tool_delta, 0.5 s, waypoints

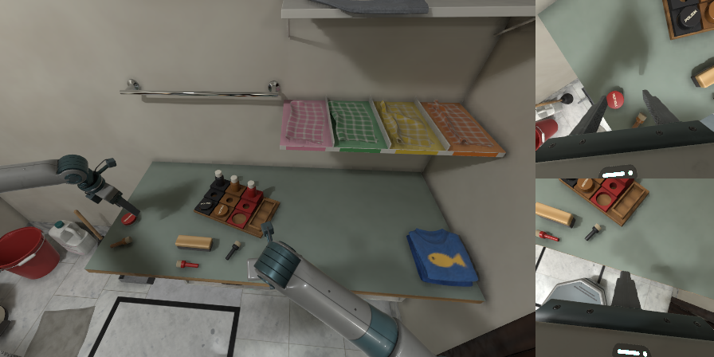R -2 686 313, -3 93 37, 100 0 7, 0. L -558 730 591, 12 97 21, 87 0 -49, 83. Base. Camera 834, -2 71 71, 100 3 0

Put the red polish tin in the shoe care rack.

R500500500500500500500 L482465527500499501500 B500500500
